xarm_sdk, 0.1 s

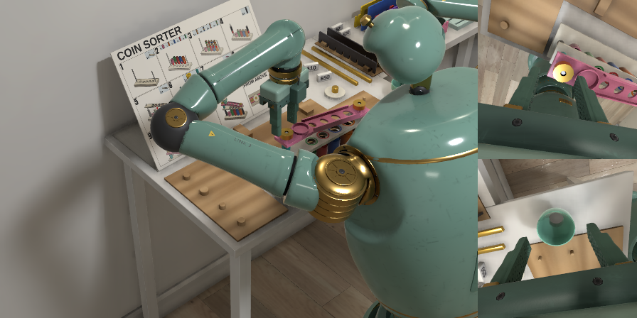R 442 -359 83, 0 0 -100, -100 0 0, 75. L 371 132 203, -2 -1 -100, 19 -98 1, 46. Base. Camera -605 1068 1241, 59 -49 -64, -64 -77 0
right.set_servo_cartesian([442.5, -359.1, 83.1, -179.9, 0.0, -89.7])
right.set_gripper_position(578)
left.set_servo_cartesian([371.3, 131.8, 202.9, 179.5, 1.3, 11.1])
left.set_gripper_position(355)
base.move(0.0, 0.0, 0.0)

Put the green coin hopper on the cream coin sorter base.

right.set_servo_cartesian([442.4, -359.2, 83.2, -179.9, 0.0, -89.7])
left.set_servo_cartesian([371.7, 139.6, 204.5, 179.5, 2.5, 19.1])
base.move(0.0, 0.1, 0.0)
